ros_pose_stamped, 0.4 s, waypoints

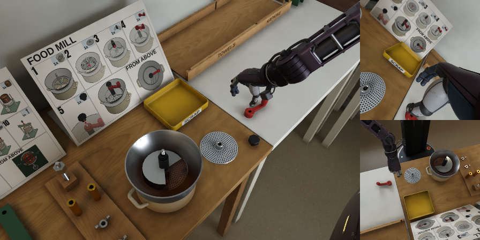R 421 -335 159, 1 0 -100, 99 -11 1, 46, tips 13 10 105, 20 68 106, 6 68 105, -8 34 55, -18 32 50. Base. Camera 189 223 804, 39 -47 -79, -77 -64 0
pose: {position: {x: 0.4210, y: -0.3350, z: 0.1588}, orientation: {x: 0.745, y: 0.667, z: 0.002, w: 0.003}}
gripper: {position: 0.0457}
thumb: {thumb_x: 0.0126, thumb_y: 0.0100, thumb_z: 0.1046}
index: {index_x: 0.0202, index_y: 0.0684, index_z: 0.1056}
middle: {middle_x: 0.0058, middle_y: 0.0681, middle_z: 0.1049}
ring: {ring_x: -0.0084, ring_y: 0.0339, ring_z: 0.0553}
little: {little_x: -0.0182, little_y: 0.0324, little_z: 0.0502}
base: {forward: 0.0000, left: 0.0000, turn_left: 0.000}

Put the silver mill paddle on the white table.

pose: {position: {x: 0.4324, y: -0.1862, z: 0.2142}, orientation: {x: 0.744, y: 0.668, z: 0.003, w: 0.002}}
gripper: {position: 0.0460}
index: {index_x: 0.0202, index_y: 0.0683, index_z: 0.1056}
middle: {middle_x: 0.0057, middle_y: 0.0676, middle_z: 0.1055}
little: {little_x: -0.0180, little_y: 0.0329, little_z: 0.0498}
base: {forward: 0.0000, left: -0.0001, turn_left: 0.000}
